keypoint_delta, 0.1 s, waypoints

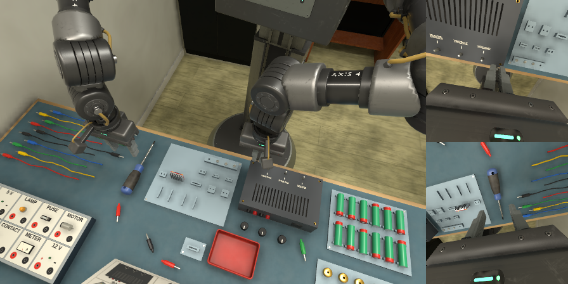R -249 571 333, 0 100 0, -95 0 32, 52. L 118 611 325, 0 100 0, -95 0 32, 8. Base. Camera 719, -1 85 53, 100 2 0

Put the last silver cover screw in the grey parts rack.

R500499500 L484500505503500499495500502 B500500500
